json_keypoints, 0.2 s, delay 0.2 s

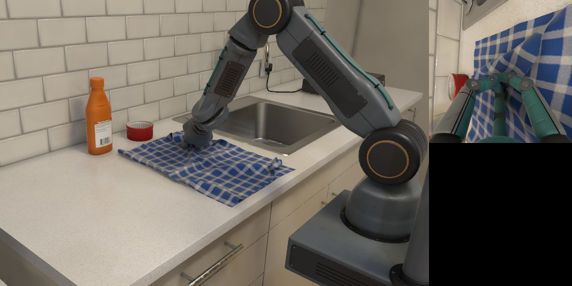R 678 -70 927, 63 -44 -64, -53 37 -77, 0, tips 0 -7 148, 7 1 148, -9 3 148. Camera -139 882 1412, 56 -74 -36, -78 -62 5
{"arm": {"points": [602.6, -17.4, 1004.3, 683.2, -73.6, 934.7, 672.7, -66.2, 919.4], "thumb": [0.0, -7.5, 147.7], "index": [7.0, 1.5, 147.6], "middle": [-9.0, 2.5, 148.1]}}

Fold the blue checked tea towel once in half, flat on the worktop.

{"arm": {"points": [606.2, -20.0, 1016.3, 689.1, -78.0, 950.2, 673.5, -67.0, 927.6], "thumb": [0.0, 8.6, 138.6], "index": [-12.9, -7.4, 134.9], "middle": [12.9, -7.5, 134.2]}}
